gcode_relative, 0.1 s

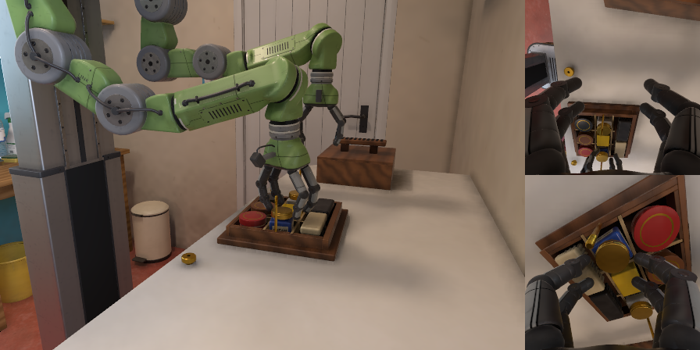R 546 -49 71, 3 10 -99, -93 36 1, 55, tips 18 -35 146, 18 35 146, -18 35 147, -18 -35 146. L 537 250 166, 0 0 -100, 100 10 0, 79, tips 19 48 146, 18 -48 147, -18 -48 147, -18 48 146. Base. Camera 763 -740 333, -36 90 -26, 93 37 0

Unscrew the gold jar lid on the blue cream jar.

T1 G91 G1 X1.9 Y-0.7 Z-0.5 A0.0 B0.0 C-6.1 S54.1
T2 G91 G1 X0.0 Y0.0 Z0.0 A0.0 B0.0 C0.0 S79.5
